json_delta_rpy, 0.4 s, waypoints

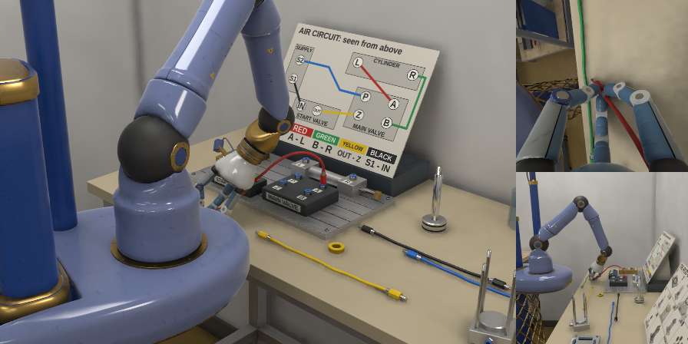R 269 265 20, -54 23 -81, 74 -33 -59, 7, tips 0 -12 147, 10 6 147, -10 5 146. Base. Camera -334 -1049 731, 44 80 -40, 87 -49 0

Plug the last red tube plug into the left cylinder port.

{"arm": {"position": {"x": -0.9, "y": -0.2, "z": -1.3}, "grip": 0.00, "thumb": {"thumb_x": 0.0, "thumb_y": 12.3, "thumb_z": -6.2}, "index": {"index_x": -16.1, "index_y": -9.9, "index_z": -10.0}, "middle": {"middle_x": 13.1, "middle_y": -7.0, "middle_z": -8.1}}, "base": {"forward": 0.0, "left": -0.1, "turn_left": 0.0}}
